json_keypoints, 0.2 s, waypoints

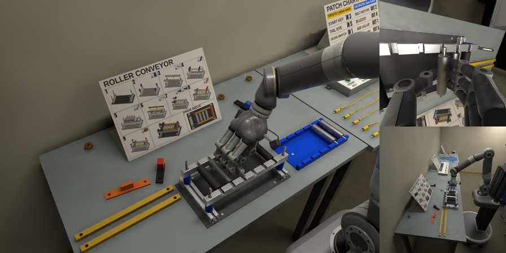R 452 94 914, -1 46 -89, -3 89 46, 18, tips 0 -22 175, 30 20 178, 0 19 178, -30 19 178. Base. Camera -20 523 1635, 64 -38 -67, -52 -85 -1
{"arm": {"points": [452.9, 39.2, 1020.8, 452.8, 77.4, 905.4, 451.6, 111.4, 923.1], "thumb": [0.0, -22.3, 175.3], "index": [30.3, 19.9, 177.6], "middle": [0.0, 19.4, 178.1], "ring": [-30.3, 19.2, 177.9]}, "base": [0.0, 0.0, 0.000]}

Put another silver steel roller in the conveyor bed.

{"arm": {"points": [452.7, 38.1, 1013.0, 452.5, 83.1, 901.1, 451.8, 104.2, 912.2], "thumb": [0.0, -5.4, 169.1], "index": [30.3, 11.2, 174.7], "middle": [0.0, 8.3, 174.5], "ring": [-30.3, 9.5, 174.4]}}
